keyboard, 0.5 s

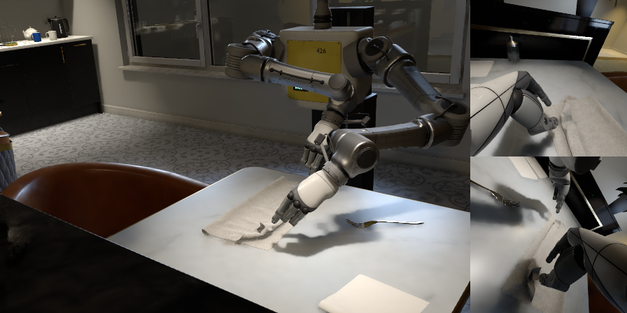R 201 517 1297, -21 97 13, -56 -1 -83, 14, tips 15 29 134, 16 72 135, 7 47 80, -11 44 72. L 78 519 1044, -55 76 36, 56 1 83, 14, tips 15 -29 134, 16 -72 135, 7 -47 80, -11 -43 72. Camera 588, -2 33 94, 100 6 0

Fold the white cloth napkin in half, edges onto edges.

R> a10 r22 w7 k5 l8 x1 L> a2 r22 w2 k9 l14 x1
